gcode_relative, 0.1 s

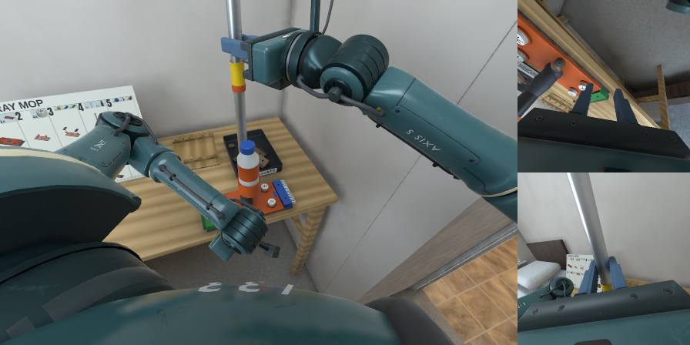R 425 290 458, 20 98 -3, 98 -20 0, 21. L 291 255 58, 23 47 -85, -97 11 -20, 38. Base. Head 32 46. Camera 98 42 567, 59 37 -72, 52 -85 0

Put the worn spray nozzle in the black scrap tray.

T1 G91 G1 X0.0 Y0.0 Z0.0 A0.0 B0.0 C0.0 S0.0
T2 G91 G1 X11.1 Y-5.9 Z-0.9 A2.2 B-0.3 C-6.9 S37.7
